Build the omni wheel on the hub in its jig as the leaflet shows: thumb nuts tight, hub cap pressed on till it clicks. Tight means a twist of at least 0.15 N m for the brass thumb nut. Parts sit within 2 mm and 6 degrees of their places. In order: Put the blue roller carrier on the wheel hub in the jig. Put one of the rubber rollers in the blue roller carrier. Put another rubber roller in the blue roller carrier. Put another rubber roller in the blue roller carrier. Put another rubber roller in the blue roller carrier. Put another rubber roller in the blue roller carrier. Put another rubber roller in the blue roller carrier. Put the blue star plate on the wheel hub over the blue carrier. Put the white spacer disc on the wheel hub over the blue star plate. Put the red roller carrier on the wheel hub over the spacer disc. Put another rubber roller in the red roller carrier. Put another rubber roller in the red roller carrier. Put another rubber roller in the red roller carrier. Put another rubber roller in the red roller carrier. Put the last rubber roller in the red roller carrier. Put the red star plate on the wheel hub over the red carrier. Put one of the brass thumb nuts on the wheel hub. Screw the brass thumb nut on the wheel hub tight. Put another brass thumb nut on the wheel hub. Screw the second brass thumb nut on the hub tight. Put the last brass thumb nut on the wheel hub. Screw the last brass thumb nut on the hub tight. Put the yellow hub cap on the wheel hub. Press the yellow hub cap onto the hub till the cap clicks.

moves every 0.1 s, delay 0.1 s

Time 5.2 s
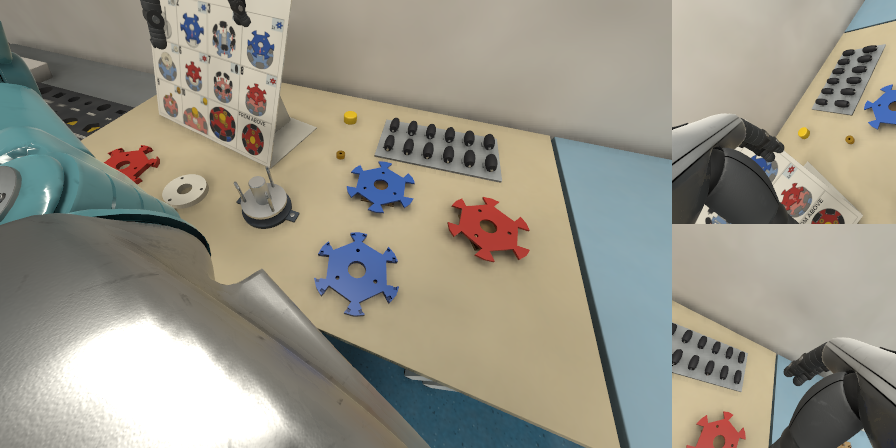C556 R549503304500600500568500573096t515488623i521606624m504606625e570481229 L454527345500600500432500427096t515512623i521394624m504394625e393535319 E544556

hold
B500500502
B500499509
B499497518
B499496527
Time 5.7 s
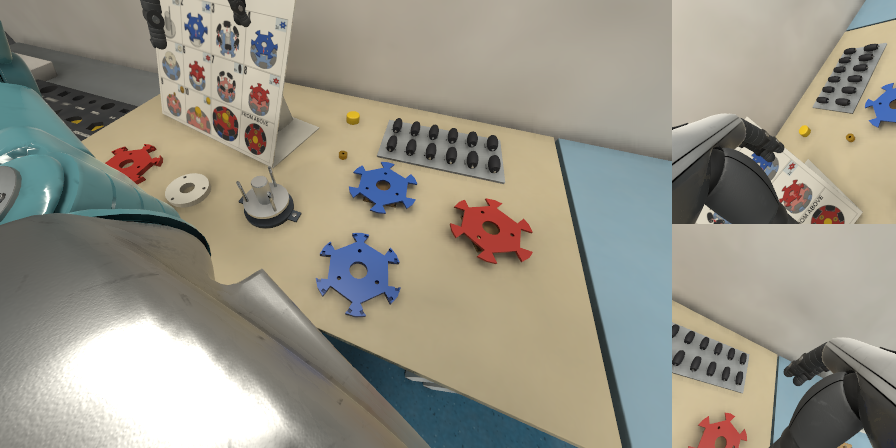C556 R549503304500600500568500573096t515488623i521606624m504606625e570481228 L454527345500600500432500427096t515512623i521394624m504394625e393535319 E544556

B499495535
B499494543
B499493550
B498492557
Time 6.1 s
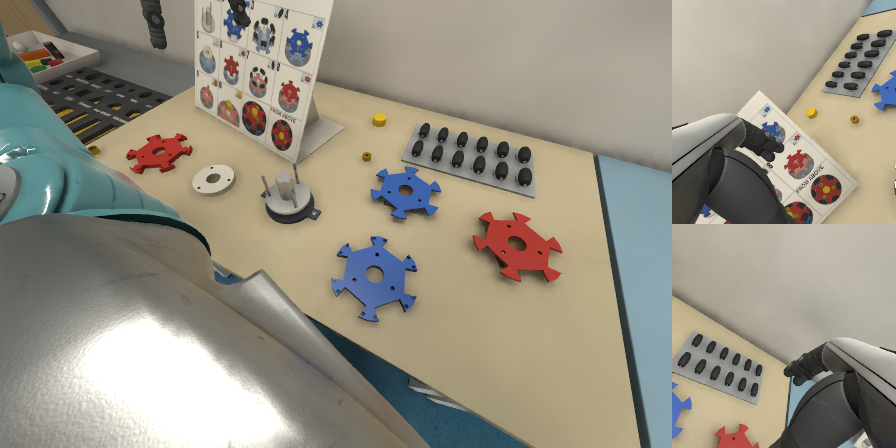C556 R549503304500600500568500573096t515488623i521606624m504606625e570481228 L454527345500600500432500427096t515512623i521394624m504394625e395535320 E544556

B498491563
B498490568
B499489573
B499489577
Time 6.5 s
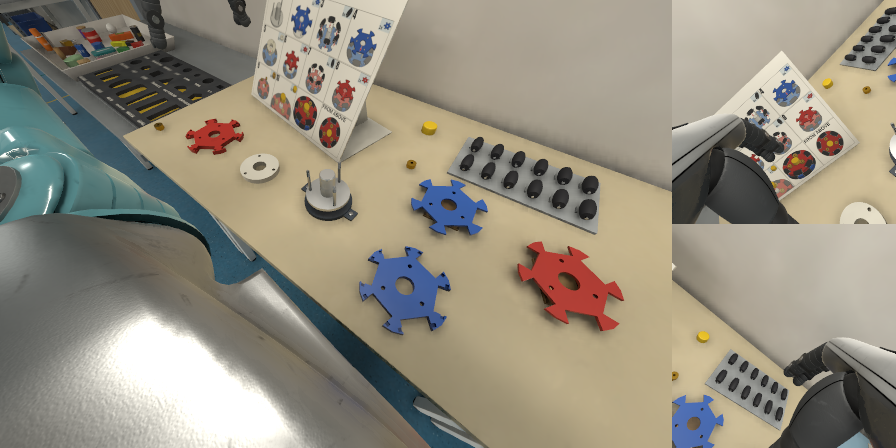C556 R549503304500600500568500573096t515488623i521606624m504606625e570481229 L454527345500600500432500427096t515512623i521394624m504394625e393535319 E544556

B498489579
B498489581
B498488582
B498488582
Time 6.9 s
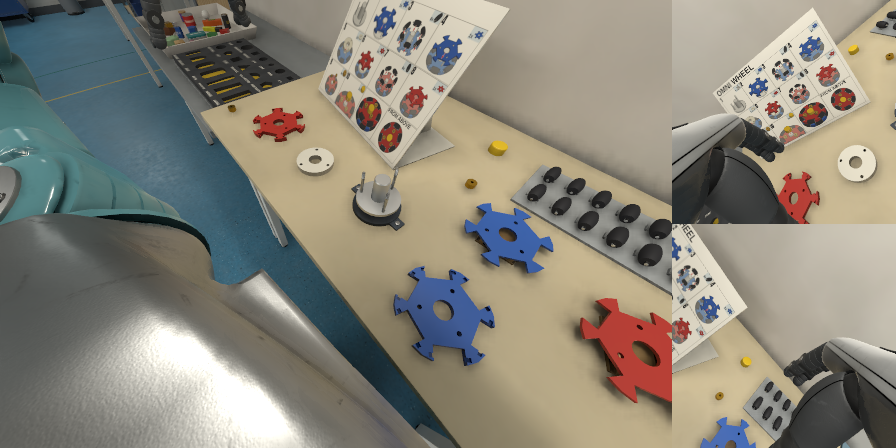C556 R549503304500600500568500573096t515488623i521606624m504606625e570481229 L454527345500600500432500427096t515512623i521394624m504394625e393535319 E544556

B498489580
B498489578
B498489575
B498490571
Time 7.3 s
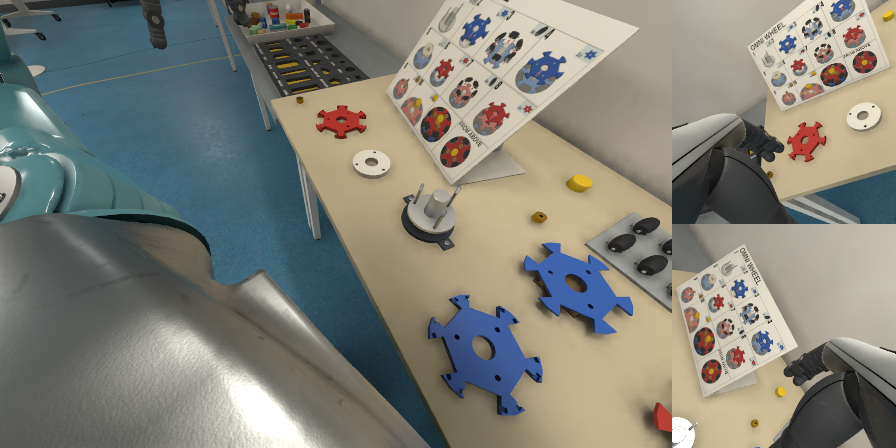C556 R549503304500600500568500573096t515488623i521606624m504606625e570481227 L454527345500600500432500427096t515512623i521394624m504394625e396535321 E544556

B499491565
B499492560
B499492554
B499493547
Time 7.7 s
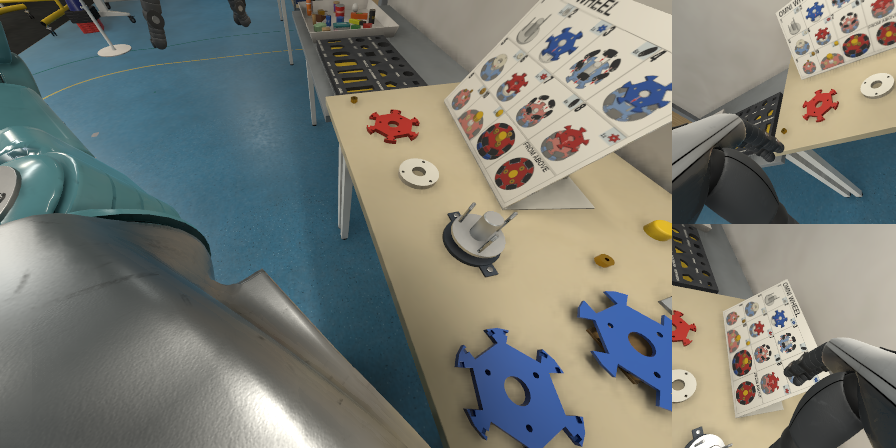C556 R549503304500600500568500573096t515488623i521606624m504606625e570481227 L454527345500600500432500427096t515512623i521394624m504394625e395535321 E544556

B499495539
B499496530
B499497522
B499498513
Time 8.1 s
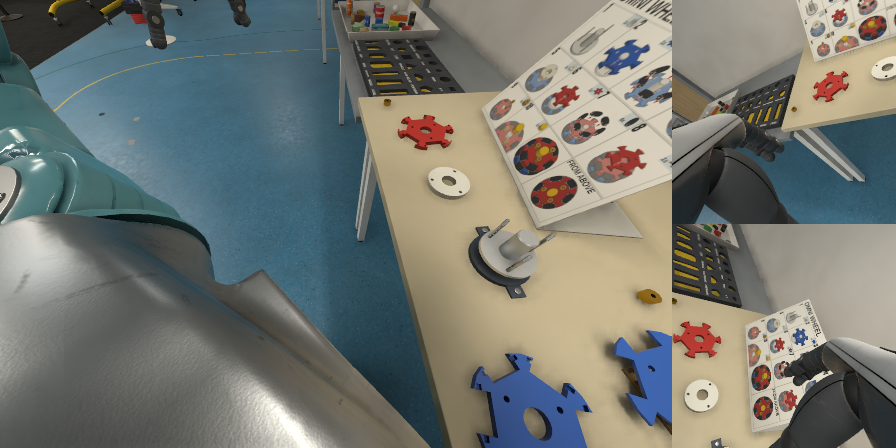C556 R549503304500600500568500573096t515488623i521606624m504606625e570481228 L454527345500600500432500427096t515512623i521394624m504394625e394535319 E544556

hold
hold
hold
E491498
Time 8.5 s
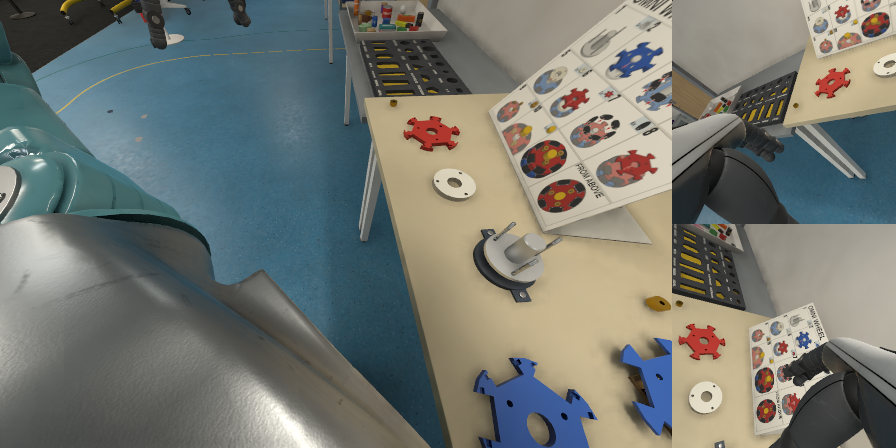C556 R549503304500600500568500573096t515488623i521606624m504606625e570481229 L454527345500600500432500427096t515512623i521394624m504394625e393535319 E544556

E469494
E438489
E405483
E378478
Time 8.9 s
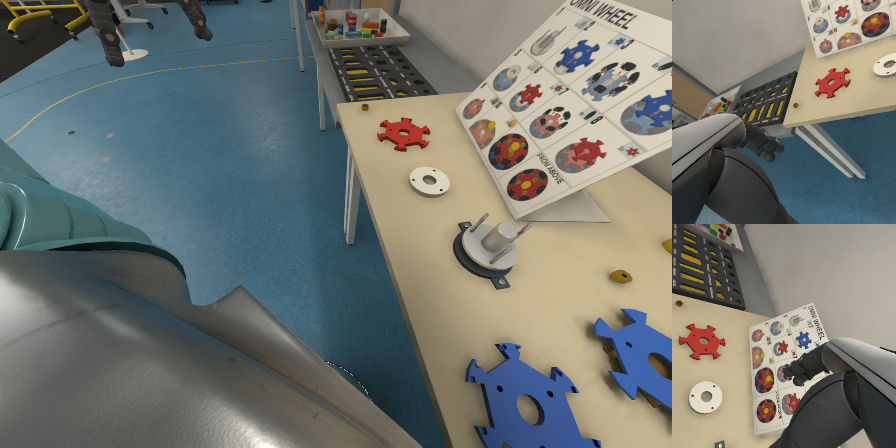C555 R537504311500600500556500583096t515488623i521606624m504606625e570482240 L437528336500600500444500417096t515512623i521394624m504394625e381535300 E535555

E360475
E354474
E361475
E379478
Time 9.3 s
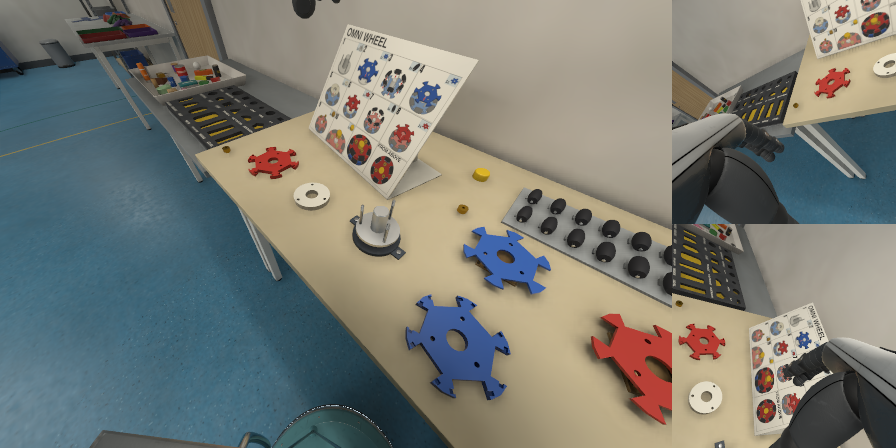C549 R487506318500600500500500600096t515488623i521606624m504606625e554484277 L389529283500600500500500400096t515512623i521394624m504394625e363537222 E501548

E408483
E444490
hold
hold
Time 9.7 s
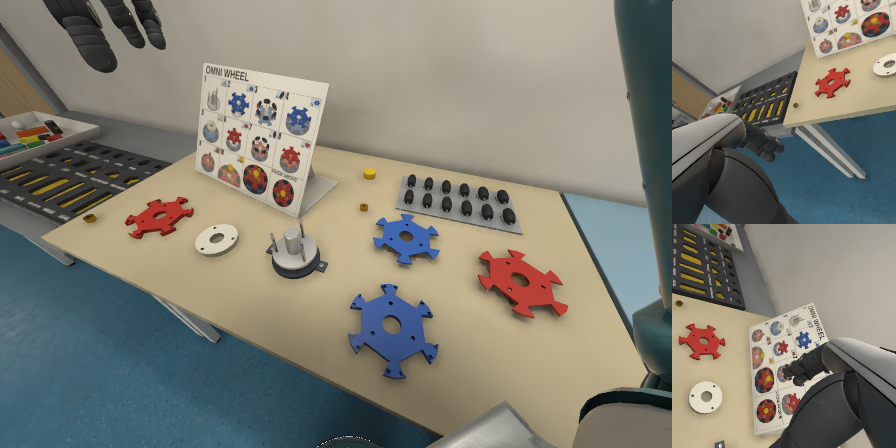C544 R456507307500600500463500593096t515488623i521606624m504606625e533485294 L378531238500600500537500407096t515512623i521394624m504394625e377538171 E479544

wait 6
Ri501500500m501500500
Ri502500500
Rm502500500
hold
hold
Ri501500500
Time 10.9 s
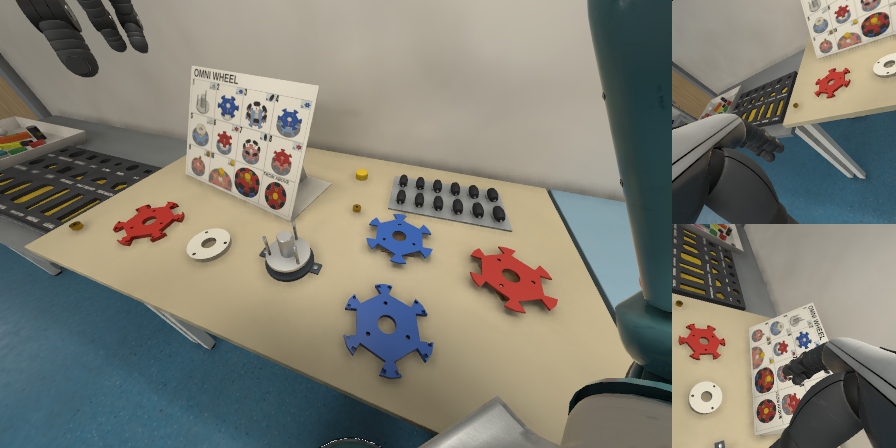C544 R454507306500600500461500592096t515488623i523606624m506606625e531485295 L378531235500600500539500408096t515512623i521394624m504394625e378538169 E477544

hold
R501501500500499500500
R511512497500491500500
R522525494500480500500
R530532493500472500500
R530532493500467500500
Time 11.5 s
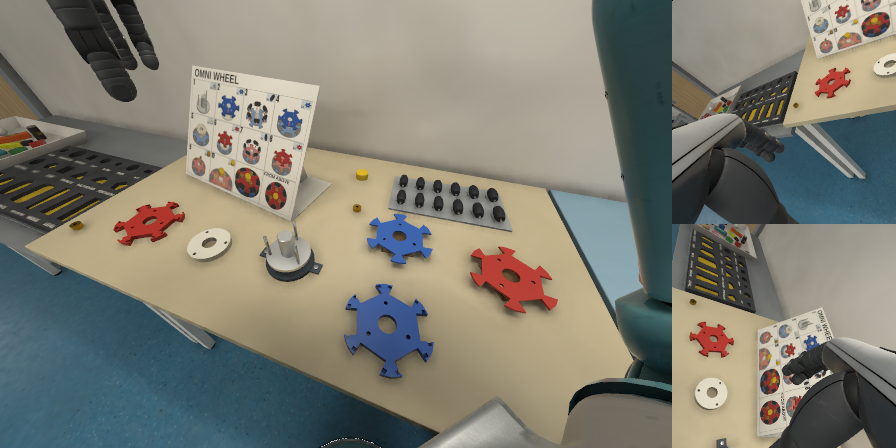C544 R458512305500600500449500586096t515488623i524605624m506606625e539487301 L378531235500600500539500408096t515512623i521394624m504394625e378538169 E477544

R527530493499465500500e543531531
R525528493499464500500
R525526493499464500500
R524526494499464500500
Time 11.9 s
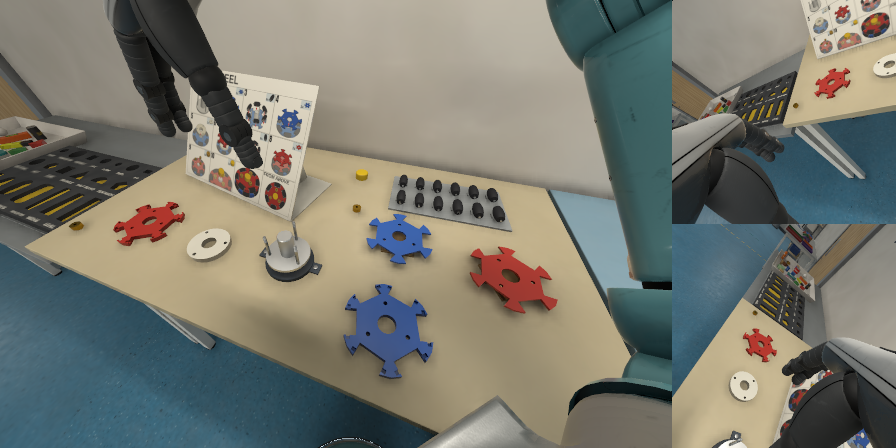C544 R470525302499600501414499552096t515488623i524605624m506606625e556500314 L378531235500600500539500408096t515512623i521394624m504394625e378539169 E477544

R522525495499464499500
R521524495500464499500
R521524494500464500500e517533509
R521524495499464500500
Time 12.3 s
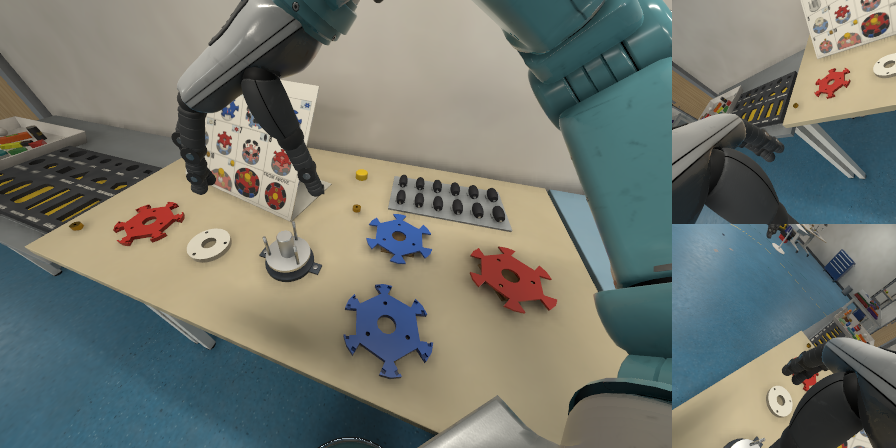C544 R479535299500600501400500503096t515488623i524605624m506606625e566516321 L378531235500600500539500408096t515512623i521394624m504394625e378539169 E477544

R521523495499464500500
R520523495499464499500
R520523495500465499500
R521523495500464499500
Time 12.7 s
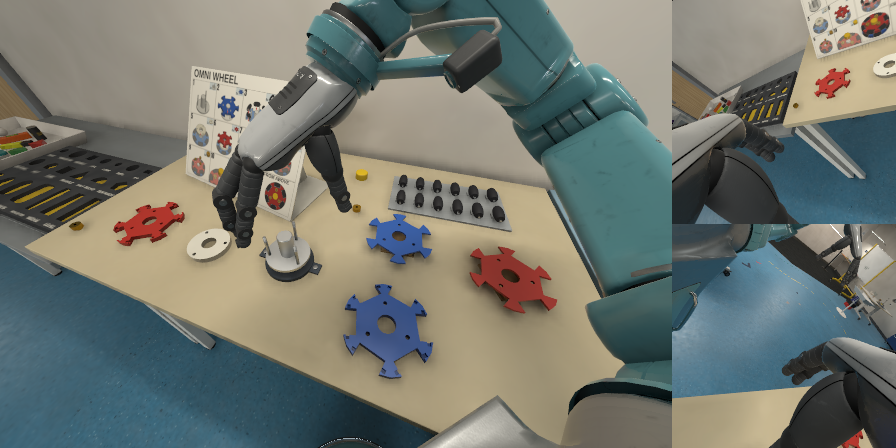C544 R488545297499600500412499453096t515488623i524605624m506606625e571529324 L378531235500600500539500408096t515512623i521394624m504394625e378539169 E477544

R521524495500464500500
R521524494500464500500e496519502
R522525494500464499500
R523525494500464499500
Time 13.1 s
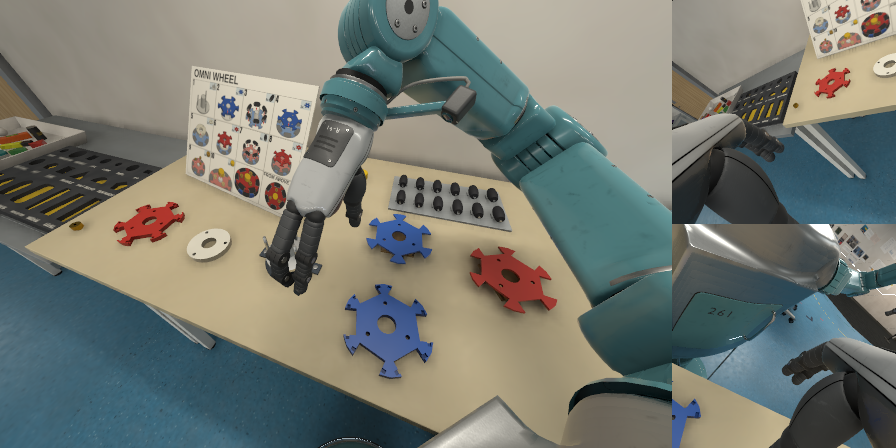C544 R497555295499600499446499416096t515488623i524605624m506606625e570540325 L378531235500600500539500408096t515512623i521394624m504394625e378539169 E477544

R523526494500464499500
R524527494500465499500
R526529493500465499500e497517499
R527531492500465500500e503508499
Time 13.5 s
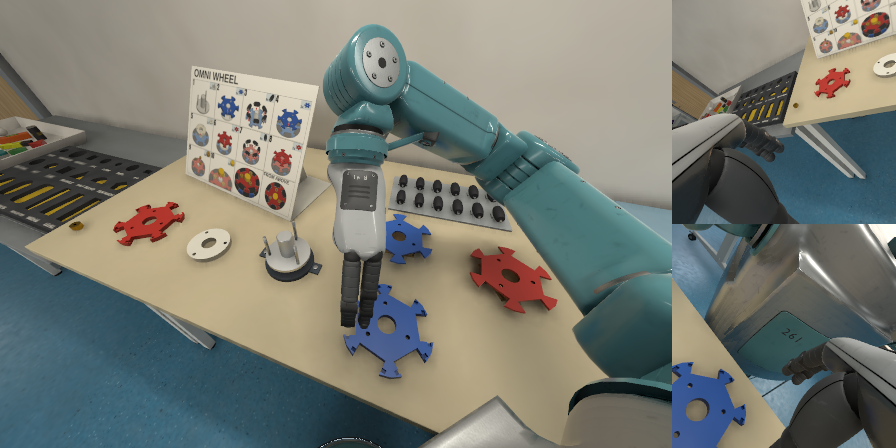C544 R507566292500600499495499400096t515488623i524605624m506606625e567548325 L378531235500600500539500408096t515512623i521394624m504394625e378539169 E477544

R526530493500469500500e508499499
R523526494500475499500e510494499
R515515496500485499500e507494499
R506506498
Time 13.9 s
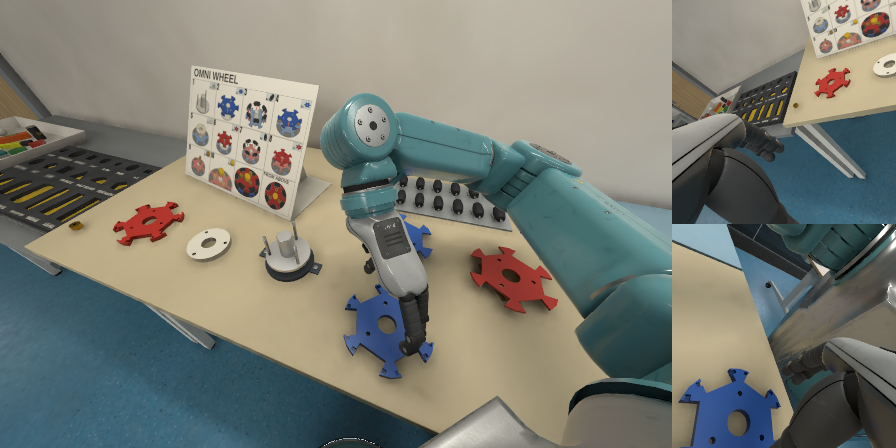C544 R518578289501600499539499408096t515488623i524605624m506606625e570549325 L378531235500600500539500408096t515512623i521394624m504394625e378538169 E477544

hold
hold
hold
R500509500
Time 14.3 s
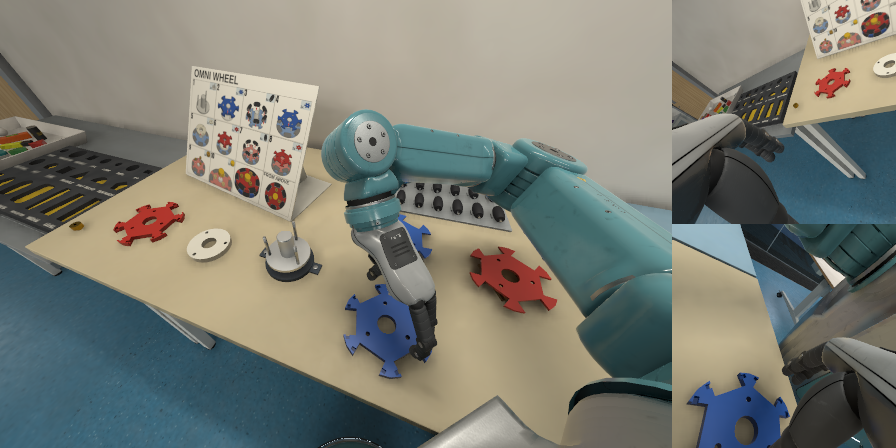C544 R519580289501600499543498410096t515488623i524605624m506606625e570549325 L378531235500600500539500408096t515512623i521394624m504394625e378539169 E477544

R500518500500500501500
R500523500
R499523500
R499521500
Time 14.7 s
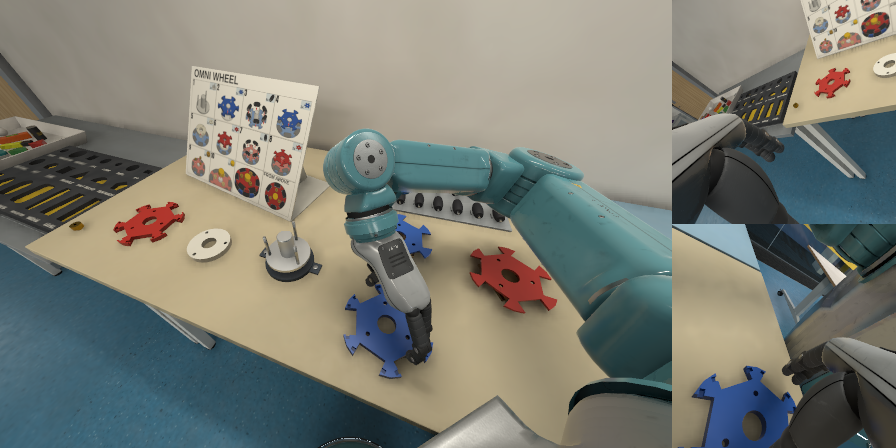C544 R519586289500600499543499410096t515488623i524605624m506606625e571552324 L378531235500600500539500408096t515512623i521394624m504394625e378539169 E477544

R500518500
R500514500
R500511499
R500506500
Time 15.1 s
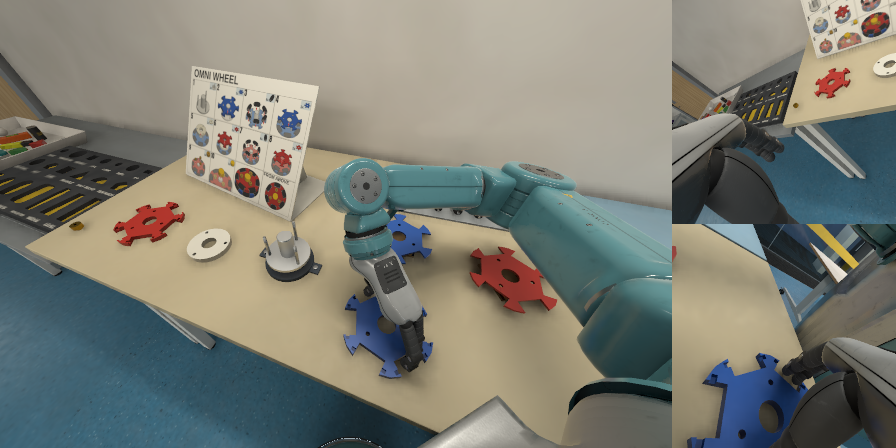C544 R519593289500600499543499410096t515488623i524605624m506606625e572557323 L378531235500600500539500408096t515512623i521394624m504394625e378539169 E477544

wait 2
R500500500500500500500
hold
Rt500505501i500492501m500494500
Rt500510501m500489500
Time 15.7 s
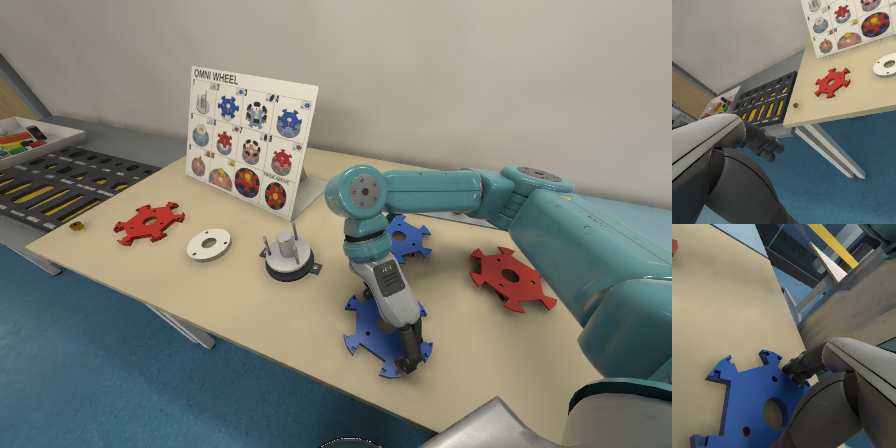C544 R519595289500600498543498410096t515488623i524605624m506606625e572558323 L378531235500600500539500408096t515512623i521394624m504394625e378539169 E477544

Rt500508501i500495501m500495500
Rt500504501i500499501m500499500
Rt500510503i499494502m500497501
Rt500517503i499489502m500492501
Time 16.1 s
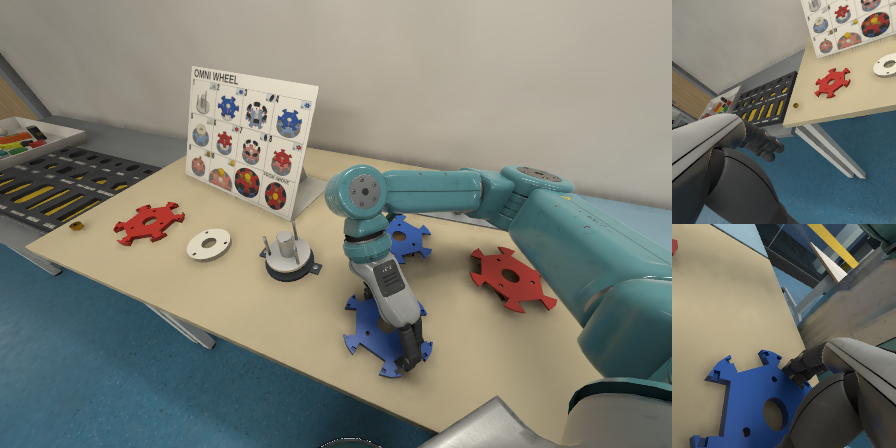C544 R519595289500600498543498410096t515491623i524602625m506602625e572558323 L378531235500600500539500408096t515512623i521394624m504394625e378539169 E477544

Rt500523503i499486502m500489501
Ri499487502
hold
R500499500t501522503
R500495500
R500489500
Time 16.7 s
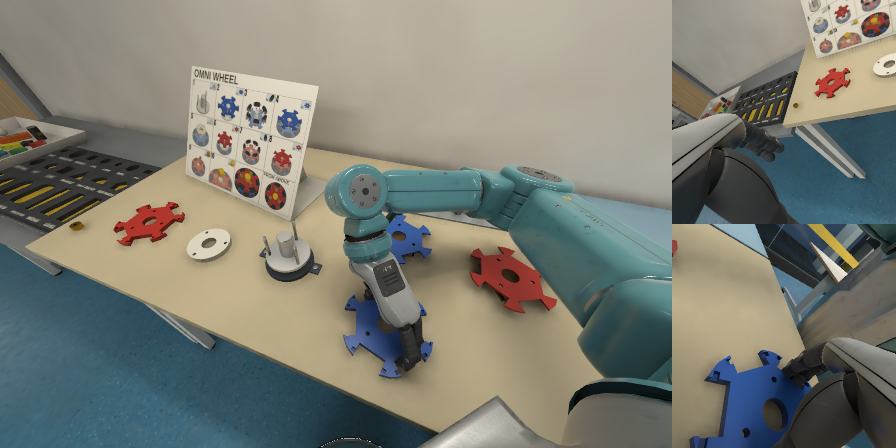C544 R519594289500600498543498410094t515492624i524601625m506601625e572558323 L378531235500600500539500408096t515512623i521394624m504394625e378539169 E477544

R499482501e498487503
R498474502
R491469507500501500500e492476506
R481467514500503500500e484471506
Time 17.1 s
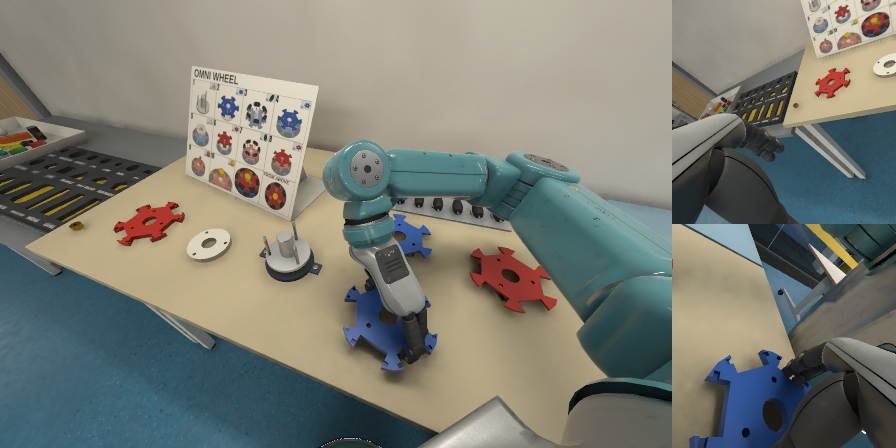C544 R518588289500600499543499410094t515492624i524601625m506601625e571553324 L378531235500600500539500408096t515512623i521394624m504394625e378539169 E477544

R471469522500506500500e477474506
R464473526500507500500e471479504
R461479529500507500500e469477503
R459483531500508500500e467477501
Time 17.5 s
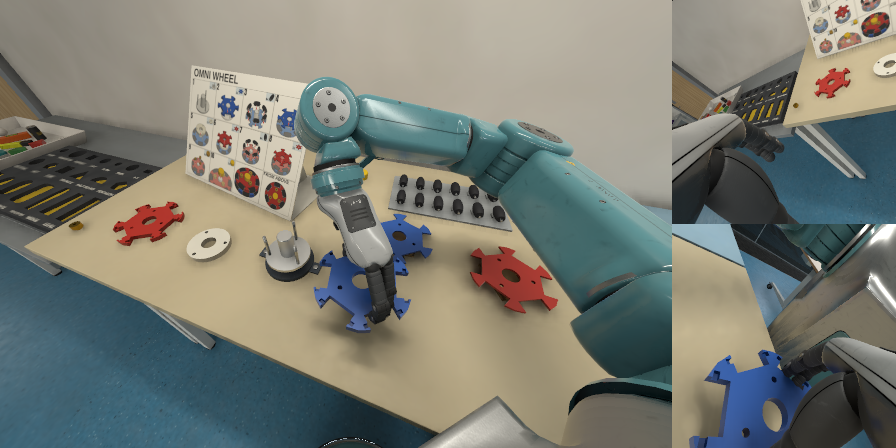C544 R506574298500600498536498407094t515492624i524601625m506601625e562543326 L378531235500600500539500408096t515512623i521394624m504394625e378539169 E477544

R458487531500509500500e465485499
R457491532501508500500e462485496
R458495531501507501500e461483494
R460497529501507501500e461487492
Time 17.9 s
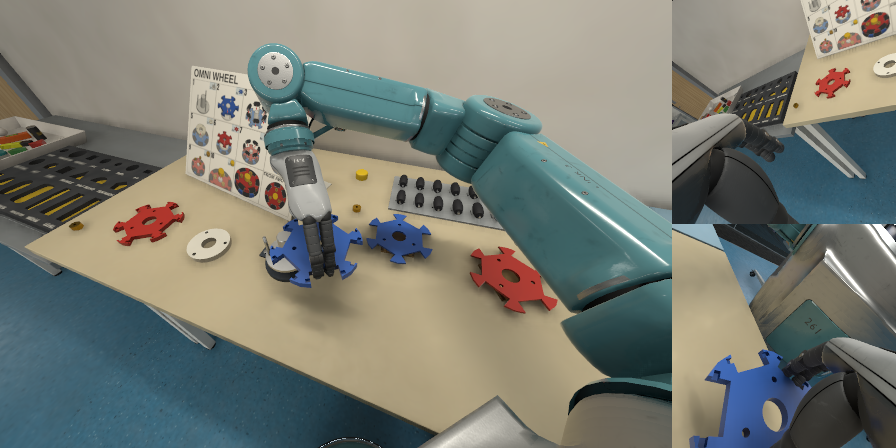C544 R488569311501600497525497403094t515492624i524601625m506601625e547535326 L378531235500600500539500408096t515512623i521394624m504394625e378539169 E477544

R466498525501505501500
R474498520501503500500
R483499513501502500500
hold
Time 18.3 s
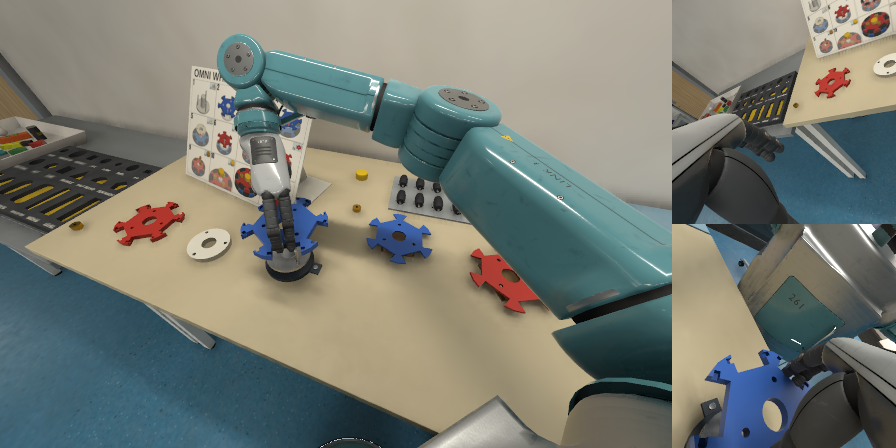C544 R475567321500600497518497402094t515492624i524601625m506601625e532532322 L378531235500600500539500408096t515512623i521394624m504394625e378538169 E477544

hold
hold
R500500500501500500500
R500501500
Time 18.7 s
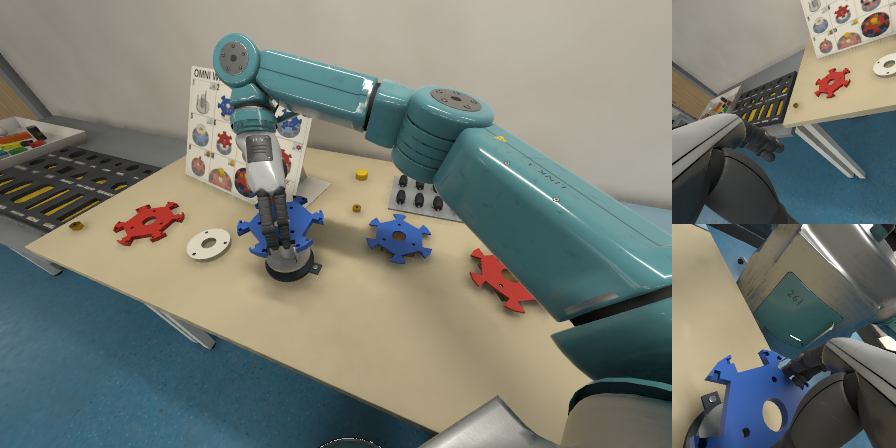C544 R474568321500600498518498402094t515492624i524601625m506601625e529531321 L378531235500600500539500408096t515512623i521394624m504394625e378538169 E477544

R500504500501500501500
R499509501
R499511501500501502500
R499511500
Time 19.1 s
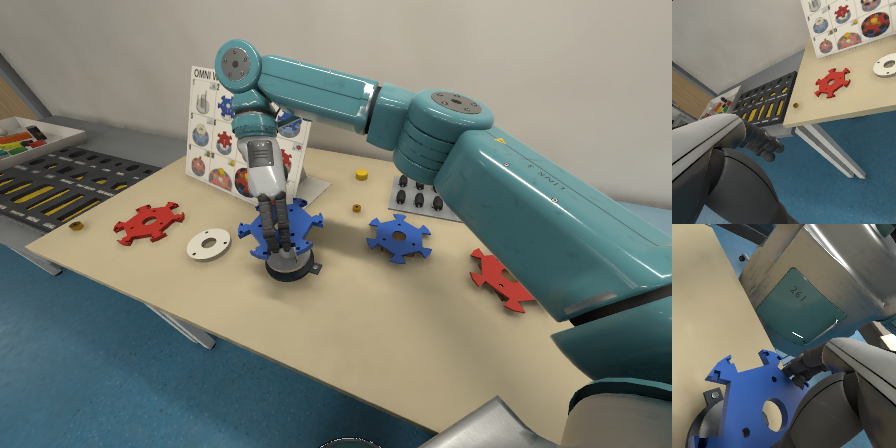C544 R474570322499600499517499402094t515492624i524601625m506601625e530532321 L378531235500600500539500408096t515512623i521394624m504394625e378539169 E477544

R500508500
R500505500
R500503500
R500503500
